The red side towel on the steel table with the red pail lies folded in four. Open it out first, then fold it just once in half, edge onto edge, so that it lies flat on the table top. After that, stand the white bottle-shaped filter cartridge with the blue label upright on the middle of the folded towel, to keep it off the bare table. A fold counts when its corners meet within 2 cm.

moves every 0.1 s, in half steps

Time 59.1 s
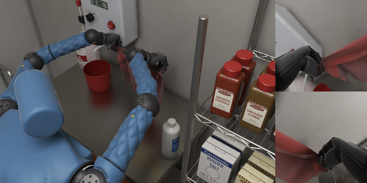C542 R515715531522596517577473557000t517539623i524555625m506556625r487548621e498678430 L460715576514596524450527418000t517458621i525441624m506443624r487445622e367695523

hold
hold
hold
hold
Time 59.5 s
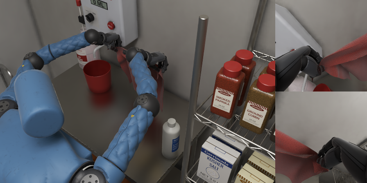C542 R515715531522596517577473557000t517539623i524555625m506556625r487548621e498678430 L460715576514596524450527418000t517458621i525441624m506443624r487445622e367695523

hold
hold
hold
hold
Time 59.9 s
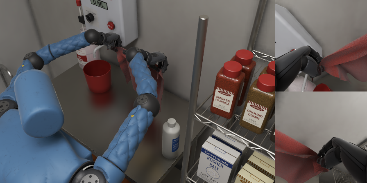C542 R515715531522596517577473557000t517539623i524555625m506556625r487548621e498678430 L460715576514596524450527418000t517458621i525441624m506443624r487445622e367695523

hold
hold
hold
hold
